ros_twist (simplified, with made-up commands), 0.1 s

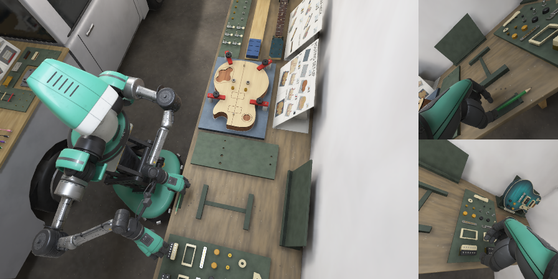R 453 -416 206, 0 1 -100, 91 -42 -1, 28, tips 15 25 124, 21 68 125, 4 69 125, -12 69 122, -27 71 109. L 433 -171 46, 0 0 -100, -100 1 0, 5, tips 20 -30 125, 21 -62 125, 5 -40 64, -12 -73 121, -26 -80 110. Base. Camera 744 -434 1303, -16 40 -90, 97 22 -8

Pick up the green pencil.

right_twist: {linear: {x: 0.000, y: 0.000, z: 0.000}, angular: {x: 0.00, y: 0.00, z: 0.00}}
right_gripper: {position: 0.028}
right_thumb: {thumb_x: 0.000, thumb_y: 0.000, thumb_z: 0.000}
right_index: {index_x: 0.000, index_y: 0.000, index_z: 0.000}
right_middle: {middle_x: 0.000, middle_y: 0.000, middle_z: 0.000}
right_ring: {ring_x: 0.000, ring_y: 0.000, ring_z: 0.000}
right_little: {little_x: 0.000, little_y: 0.000, little_z: 0.000}
left_twist: {linear: {x: 0.003, y: 0.001, z: -0.014}, angular: {x: 0.00, y: 0.00, z: 0.00}}
left_gripper: {position: 0.005}
left_thumb: {thumb_x: 0.000, thumb_y: 0.000, thumb_z: 0.000}
left_index: {index_x: 0.000, index_y: 0.000, index_z: 0.000}
left_middle: {middle_x: 0.000, middle_y: 0.000, middle_z: 0.000}
left_ring: {ring_x: 0.000, ring_y: 0.000, ring_z: 0.000}
left_little: {little_x: 0.000, little_y: 0.000, little_z: 0.000}
cmd_vel: {linear: {x: 0.000, y: 0.000}, angular: {z: 0.00}}
